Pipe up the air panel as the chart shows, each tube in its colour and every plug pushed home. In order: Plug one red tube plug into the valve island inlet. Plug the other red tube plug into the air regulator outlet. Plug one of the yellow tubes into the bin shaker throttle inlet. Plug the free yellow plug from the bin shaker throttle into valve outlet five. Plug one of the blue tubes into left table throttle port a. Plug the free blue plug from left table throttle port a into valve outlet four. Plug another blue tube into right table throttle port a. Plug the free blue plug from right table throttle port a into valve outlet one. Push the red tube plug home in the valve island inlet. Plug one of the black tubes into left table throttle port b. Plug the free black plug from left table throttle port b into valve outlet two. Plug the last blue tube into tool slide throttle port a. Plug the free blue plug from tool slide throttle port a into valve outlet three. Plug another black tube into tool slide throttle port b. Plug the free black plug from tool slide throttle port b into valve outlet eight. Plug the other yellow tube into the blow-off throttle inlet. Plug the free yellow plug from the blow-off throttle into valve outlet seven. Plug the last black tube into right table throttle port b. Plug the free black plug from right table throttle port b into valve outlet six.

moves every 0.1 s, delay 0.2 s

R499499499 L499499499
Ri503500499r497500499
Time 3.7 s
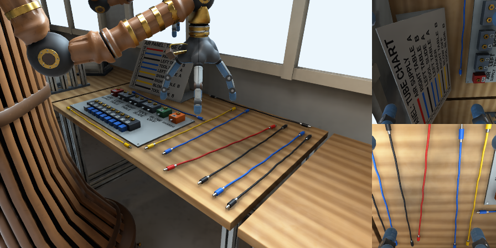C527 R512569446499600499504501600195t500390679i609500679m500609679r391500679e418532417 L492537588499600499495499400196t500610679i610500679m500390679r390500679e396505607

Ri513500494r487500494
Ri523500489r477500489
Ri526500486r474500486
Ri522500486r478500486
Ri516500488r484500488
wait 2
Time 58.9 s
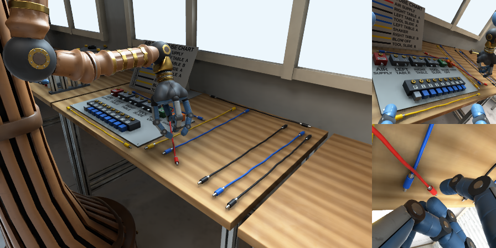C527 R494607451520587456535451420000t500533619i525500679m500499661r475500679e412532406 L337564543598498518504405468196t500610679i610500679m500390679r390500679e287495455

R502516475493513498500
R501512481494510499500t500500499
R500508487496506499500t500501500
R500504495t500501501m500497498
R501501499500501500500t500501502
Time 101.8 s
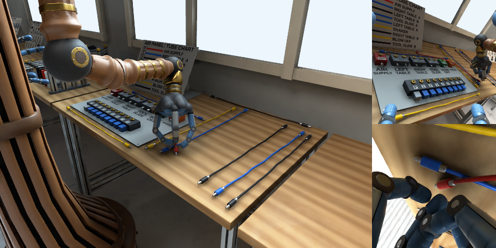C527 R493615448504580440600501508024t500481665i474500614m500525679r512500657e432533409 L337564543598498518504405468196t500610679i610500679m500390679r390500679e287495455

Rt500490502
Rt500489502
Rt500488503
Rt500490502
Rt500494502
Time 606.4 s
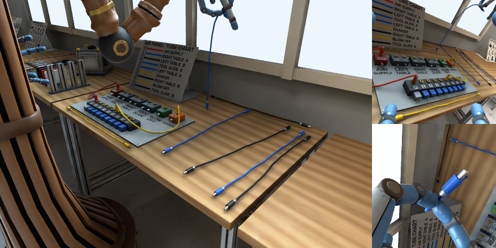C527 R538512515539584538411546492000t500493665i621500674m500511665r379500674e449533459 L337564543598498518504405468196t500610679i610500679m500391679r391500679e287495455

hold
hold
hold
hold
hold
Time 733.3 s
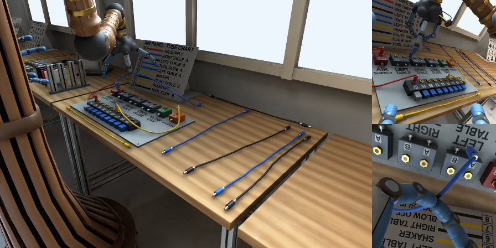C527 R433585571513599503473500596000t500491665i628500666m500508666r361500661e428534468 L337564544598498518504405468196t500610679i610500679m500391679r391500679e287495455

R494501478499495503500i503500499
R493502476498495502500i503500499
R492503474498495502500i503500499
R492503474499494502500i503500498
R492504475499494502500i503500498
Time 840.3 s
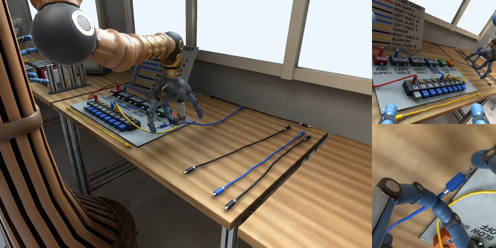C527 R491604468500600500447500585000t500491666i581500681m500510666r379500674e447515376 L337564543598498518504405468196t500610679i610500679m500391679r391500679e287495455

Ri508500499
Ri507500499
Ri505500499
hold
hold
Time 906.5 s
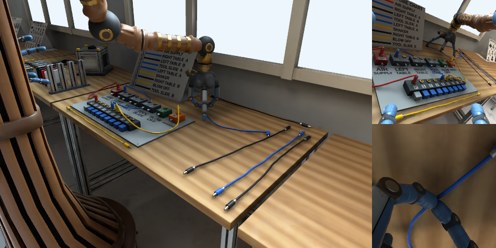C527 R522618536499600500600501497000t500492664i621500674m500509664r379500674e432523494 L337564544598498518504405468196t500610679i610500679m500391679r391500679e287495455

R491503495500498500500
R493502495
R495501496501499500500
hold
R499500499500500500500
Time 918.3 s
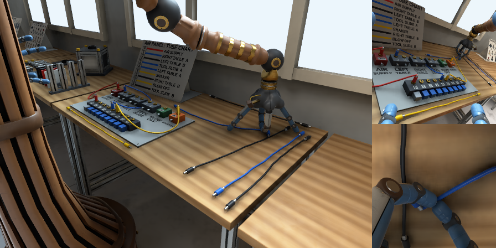C527 R581621486500600499507501600000t500492666i632500669m500510665r368500669e484512476 L337564543598498518504405468196t500610679i610500679m500391679r391500679e287495455

R496486499
R494484500i496500502r499500499
R492483500i495500502
R491483499i495500502
R492484499
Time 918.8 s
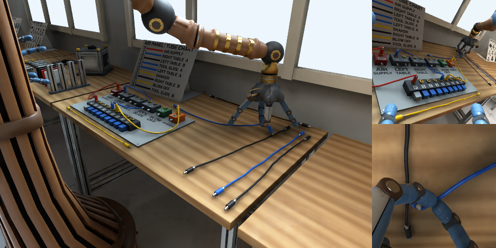C527 R579614486500600499507501600000t500492666i626500672m500510665r370500671e479514478 L337564543598498518504405468196t500610679i610500679m500391679r391500679e287495455

R493488499i499500501
R495492500
R497496500
hold
hold
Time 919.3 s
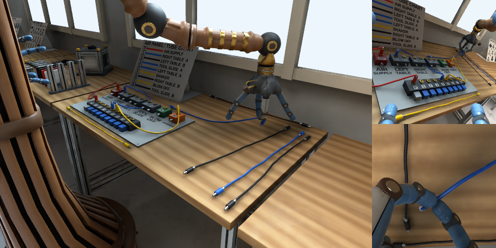C527 R576607486500600499507501600000t500492666i622500674m500510665r373500672e473517479 L337564543598498518504405468196t500610679i610500679m500391679r391500679e287495455

hold
hold
hold
hold
hold
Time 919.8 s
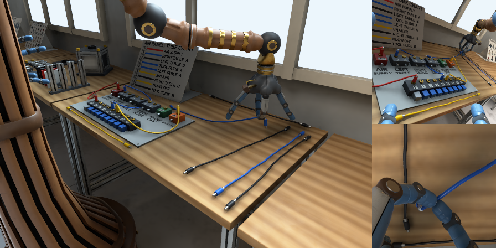C527 R576607486500600499506501600000t500492666i621500675m500510665r373500672e473517479 L337564543598498518504405468196t500610679i610500679m500391679r391500679e287495455

hold
hold
hold
hold
hold
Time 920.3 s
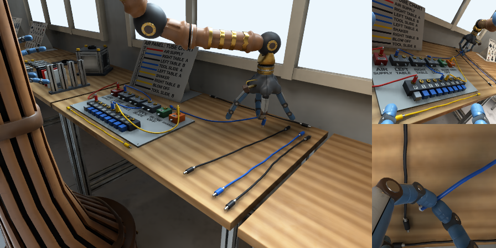C527 R576607486500600499506501600000t500492666i621500675m500510665r373500672e473517479 L337564543598498518504405468196t500610679i610500679m500391679r391500679e287495455

hold
hold
hold
hold
hold
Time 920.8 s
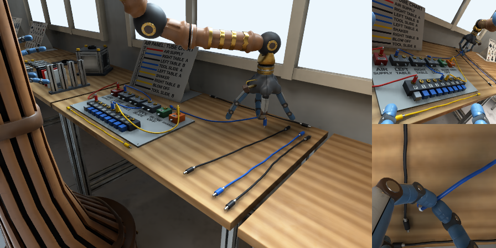C527 R576607486500600499506501600000t500492666i621500675m500510665r373500672e473517479 L337564543598498518504405468196t500610679i610500679m500391679r391500679e287495455

hold
hold
hold
hold
hold
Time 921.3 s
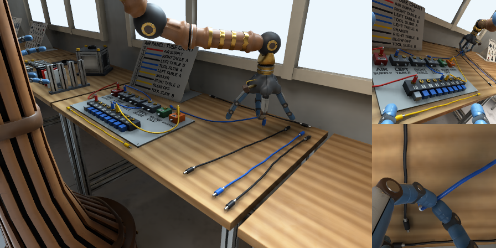C527 R576607486500600499506501600000t500492666i621500675m500510665r373500672e473517479 L337564543598498518504405468196t500610679i610500679m500391679r391500679e287495455

hold
hold
hold
hold
hold
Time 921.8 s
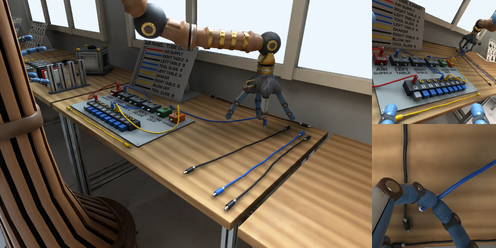C527 R576607486500600499506501600000t500492666i621500675m500510665r373500672e473517479 L337564543598498518504405468196t500610679i610500679m500391679r391500679e287495455

hold
hold
hold
hold
hold
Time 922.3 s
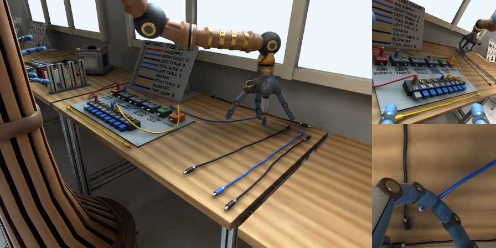C527 R576607486500600499506501600000t500492666i621500675m500510665r373500672e473517479 L337564543598498518504405468196t500610679i610500679m500391679r391500679e287495455

hold
hold
hold
hold
hold
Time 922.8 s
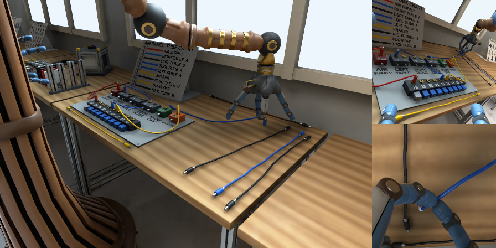C527 R576607486500600499506501600000t500492666i621500675m500510665r373500672e473517479 L337564543598498518504405468196t500610679i610500679m500391679r391500679e287495455

hold
hold
hold
hold
hold
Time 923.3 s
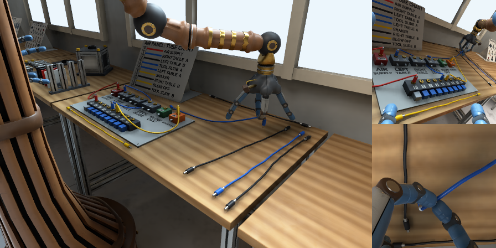C527 R576607486500600499506501600000t500492666i621500675m500510665r373500672e473517479 L337564543598498518504405468196t500610679i610500679m500391679r391500679e287495455

hold
hold
hold
hold
hold
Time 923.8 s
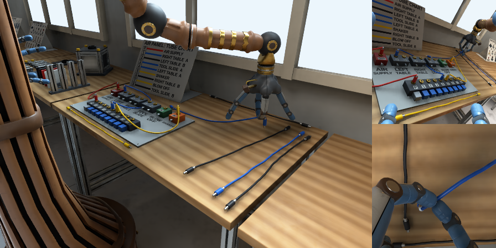C527 R576607486500600499506501600000t500492666i621500675m500510665r373500672e473517479 L337564543598498518504405468196t500610679i610500679m500391679r391500679e287495455

hold
hold
hold
hold
hold
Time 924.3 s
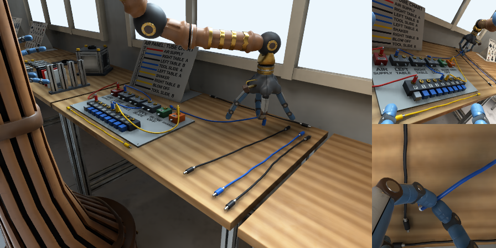C527 R576607486500600499506501600000t500492666i621500675m500510665r373500672e473517479 L337564543598498518504405468196t500610679i610500679m500391679r391500679e287495455

hold
hold
hold
hold
hold
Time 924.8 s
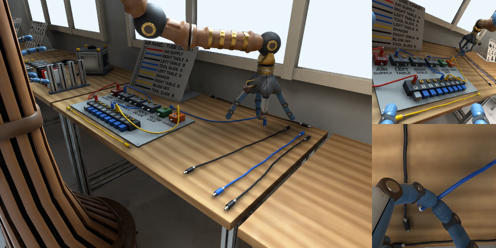C527 R576607486500600499506501600000t500492666i621500675m500510665r373500672e473517479 L337564543598498518504405468196t500610679i610500679m500391679r391500679e287495455

hold
hold
hold
hold
hold
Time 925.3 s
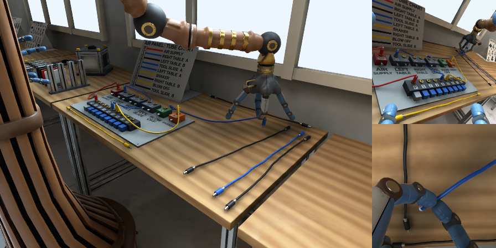C527 R576607486500600499506501600000t500492666i621500675m500510665r373500672e473517479 L337564543598498518504405468196t500610679i610500679m500391679r391500679e287495455

hold
hold
hold
hold
hold
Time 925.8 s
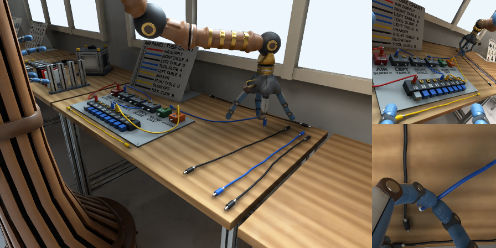C527 R576607486500600499506501600000t500492666i621500675m500510665r373500672e473517479 L337564543598498518504405468196t500610679i610500679m500391679r391500679e287495455

hold
R496496498500503500500
R491493496500508500500
R486491494500512500500
R482490493500515500500
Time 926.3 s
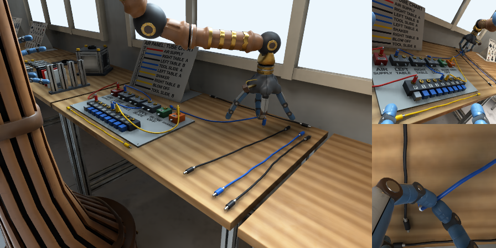C527 R575607485500600499508501600000t500492666i621500675m500510665r373500672e473518479 L337564543598498518504405468196t500610679i610500679m500391679r391500679e287495455

R482488493500516500500e481508502
R481488493500516500500
R481488495500516501500
R480489495500516501500
R480488497500516501500
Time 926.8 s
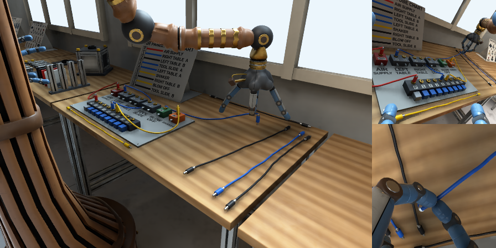C527 R566601482500600499535500594000t500492666i621500675m500510665r373500672e462523479 L337564543598498519504405468196t500610679i610500679m500391679r391500679e287495455

R479488497500516501500
R480488498500516501500
R480488498500516501500
R480488499500516500500e483505498
R479489499500516500500
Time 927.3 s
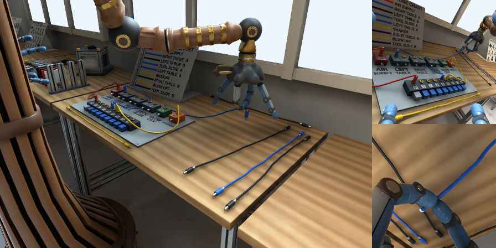C527 R556595481500600499562501579000t500492666i621500675m500510665r373500672e451527476 L337564543598498518504405468196t500610679i610500679m500391679r391500679e287495455

R478489501501516501500
R477488501501516501500
R476486503500516501500
R476486503500516501500
R477485504500516501500
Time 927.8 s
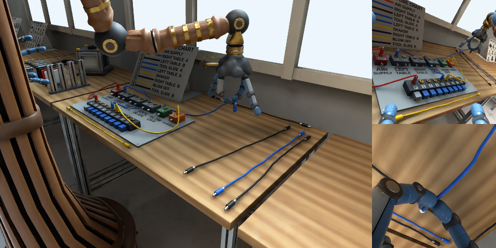C527 R544588481501600500583499556000t500492666i621500675m500510665r373500672e441531472 L337564543598498518504405468196t500610679i610500679m500391679r391500679e287495455

R477485504500516502500e486503496
R476485506500515502500
R476486508501515501500
R476486508501516501500e485501498
R476487508500516501500
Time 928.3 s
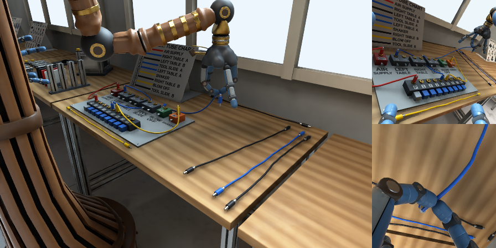C527 R531580484500600500596500528000t500492666i621500675m500510665r373500672e432534467 L337564543598498518504405468196t500610679i610500679m500391679r391500679e287495455

R476488509500516501500
R476489508500516501500
R475491509500516502500
R474493510500516502500
R474495510500516501500
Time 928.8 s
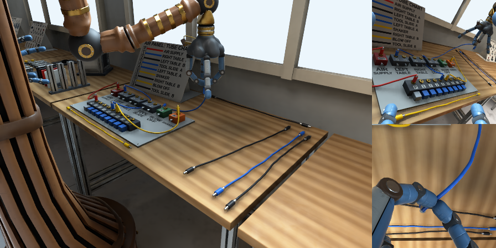C527 R519573488501600501600499498000t500492666i621500675m500510665r373500672e421534468 L337564543598498518504405468196t500610679i610500679m500391679r391500679e287495455

R473497511499516501500
R472498513499516501500
R471498515499515501500
R470498518499515500500e468485519
R470499521499515500500
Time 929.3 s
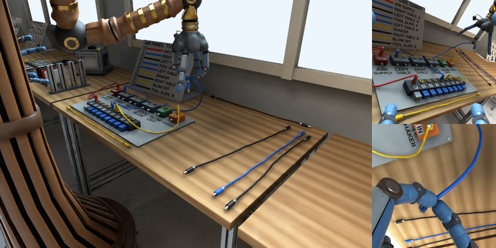C527 R505571495500600501595500468000t500492666i621500675m500510665r373500672e406527482 L337564543598498518504405468196t500610679i610500679m500391679r391500679e287495455

R470499524500515500500
R472500524500514501500
R483500515500508501500
R495500505
hold
